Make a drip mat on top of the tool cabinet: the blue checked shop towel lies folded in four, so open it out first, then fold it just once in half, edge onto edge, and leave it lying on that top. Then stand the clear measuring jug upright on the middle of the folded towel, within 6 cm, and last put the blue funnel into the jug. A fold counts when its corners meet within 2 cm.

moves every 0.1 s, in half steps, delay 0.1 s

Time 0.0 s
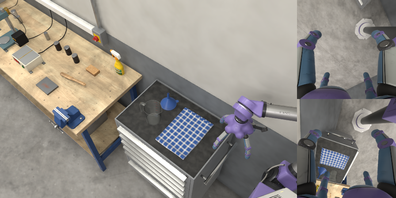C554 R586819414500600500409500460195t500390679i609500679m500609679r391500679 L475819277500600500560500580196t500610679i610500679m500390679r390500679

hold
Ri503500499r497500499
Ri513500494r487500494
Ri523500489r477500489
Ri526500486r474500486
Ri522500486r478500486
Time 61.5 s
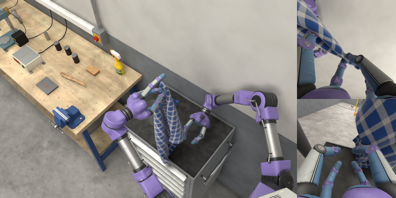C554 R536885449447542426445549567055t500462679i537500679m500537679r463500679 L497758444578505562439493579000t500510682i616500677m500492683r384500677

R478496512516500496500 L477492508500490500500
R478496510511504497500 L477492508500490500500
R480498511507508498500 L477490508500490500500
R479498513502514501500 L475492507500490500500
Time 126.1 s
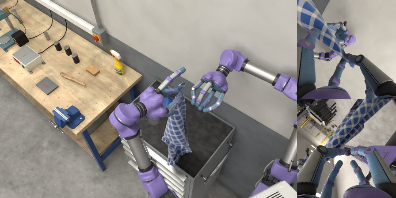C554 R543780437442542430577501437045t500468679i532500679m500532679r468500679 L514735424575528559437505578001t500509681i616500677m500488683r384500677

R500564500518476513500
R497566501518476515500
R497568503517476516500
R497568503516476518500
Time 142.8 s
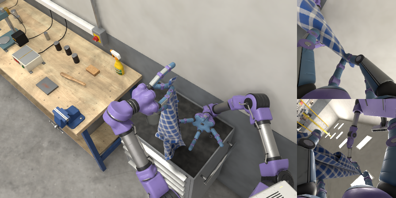C554 R543847436458460418528409530195t500390679i644500659m500609679r358500661 L506735431573525563434505575001t500509681i616500677m500489683r384500677

Rr495500496
Rt500501500
Rt500503501m500498500
Rt500513500m500488500
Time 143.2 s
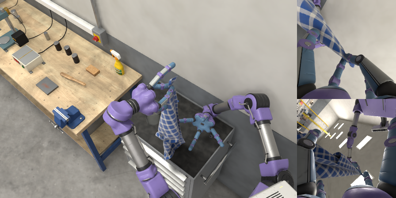C554 R543847436458460418528409530195t500390679i646500658m500610679r355500659 L506735431573525563434505575001t500509681i616500677m500489683r384500677

hold
Rt500510499m500490499
Rt500506500m500490500
Rt500505500m500489500
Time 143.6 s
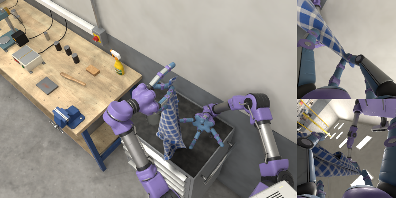C554 R543847436458460418528409530173t500404679i646500658m500596679r354500658 L506735431573525563434505575001t500509681i616500677m500489683r384500677

Rt500506500m500488500
Rt500506500m500489500
Rt500507500m500489500
Rt500508500m500488500
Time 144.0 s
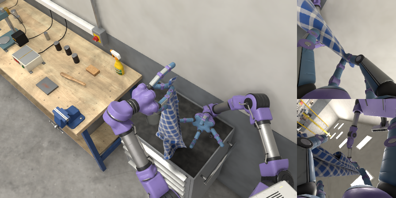C554 R543847436458460418528409530151t500411679i646500658m500582679r354500658 L506735431573525563434505575001t500509681i616500677m500489683r384500677

Rt500508500m500488500
Rt500508500m500488500
Rt500508500m500488500
Rt500508500m500488500
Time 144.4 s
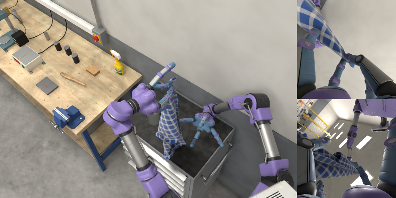C554 R543847436458460418528409530127t500421679i646500658m500568679r354500658 L506735431573525563434505575001t500509681i616500677m500489683r384500677

Rt500508500m500488500
Rt500511500m500488500
Rt500512500m500487500
Rt500512500m500487500
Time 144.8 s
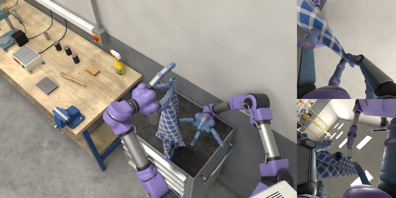C554 R543847436458460418528409530105t500431679i646500658m500556679r354500658 L506735431573525563434505575001t500509681i616500677m500489683r384500677

Rt500512500m500487500
Rt500512500m500487500
Rt500512500m500487500
Rt500512500m500494500
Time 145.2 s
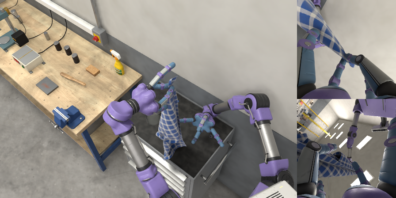C554 R543847436458460418528409530071t500448679i646500658m500539679r354500658 L506735431573525563434505575001t500509681i616500677m500489683r384500677

Rt500512500m500495499
Rt500512500
Rt500501500m500496499
Rt500502498i498500501m500492497r501500501
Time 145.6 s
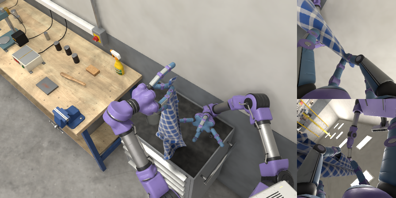C554 R543847436458460418528409530050t500463679i646500658m500533679r354500658 L506735431573525563434505575001t500509681i616500677m500489683r384500677

Rt500503500i500500499m500499500r500500499
Rt500507498i498500501m500495498r501500501
Rt500510497i495500504m500491496r505500504
Rt500502500i501500499m500503501r498500498
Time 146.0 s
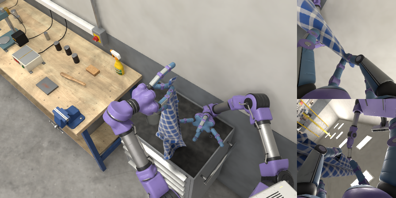C554 R543847436458460418528409530041t500467678i644500658m500528677r357500660 L506735431573525563434505575001t500509681i616500677m500489683r384500677

Rt500501500i501500500m500499500r498500498
Rt500495503i504500497m500508504
Rt500499502m500505502r498500498
hold
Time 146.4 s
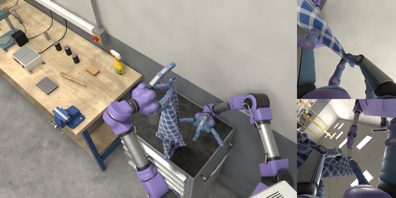C554 R543847436458460418528409530039t500469677i645500658m500527677r356500659 L506735431573525563434505575001t500509681i616500677m500489683r384500677

Rt500501500
hold
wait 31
R495494496494506504500
R490488489490512508500
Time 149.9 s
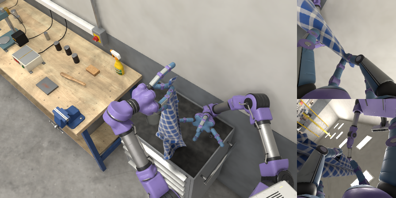C554 R543847436458460419529409530044t500468679i646500657m500532679r354500657 L506735431573525563434505575001t500509681i616500677m500489683r384500677

R486484483483518512500
R484480482480522515500
R483478479478526514500
R481478478479528512500
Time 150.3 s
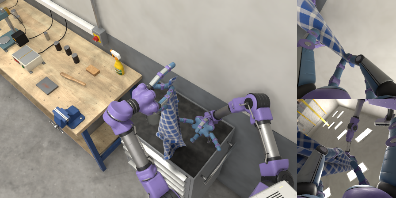C554 R540843433452446431542417536044t500468679i646500657m500532679r354500657 L506735431573525563434505575001t500509681i616500677m500489683r384500677

R483480479482528511500
R486482483482530511500
R488484483482530510500
R490484484486532507500
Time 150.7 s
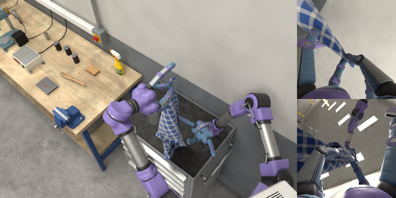C554 R536838429445433451557426537044t500468679i646500657m500532679r354500657 L506735431573525563434505575001t500509681i616500677m500489683r384500677

R490484484489532504500
R489484486489532504500
R487484485490532502500
R486484487494532499500 L498500499
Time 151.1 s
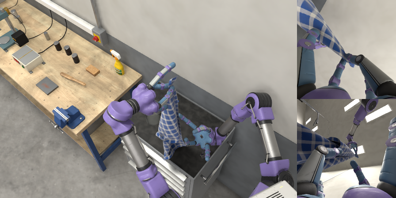C554 R534834427438427471567432528044t500468679i646500657m500532679r354500657 L506735431573525563434505575001t500509681i616500677m500489683r384500677

R487484490495532498500
R488486492497532497500
R486486492498532495500
R487486494501532494500
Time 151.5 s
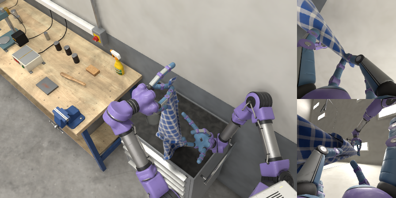C554 R531831425432428489571431513044t500468679i646500657m500532679r354500657 L506735431573525563434505575001t500509681i616500677m500489683r384500677

R487486494501530492500
R489488495502526490500
R491490496501520492500
R495494498502514495500
